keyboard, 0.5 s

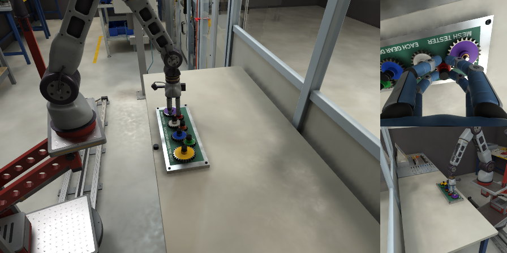R -73 635 958, 0 100 0, -4 0 100, 5, tips 19 -10 145, 18 10 145, -18 17 147, -18 -16 147. Base. Camera 1548, 0 60 80, 100 0 0

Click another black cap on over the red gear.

> f9 w1 x5 thumb 0 8 -4 index 0 -10 -5 middle 0 -12 -7 ring 0 12 -6
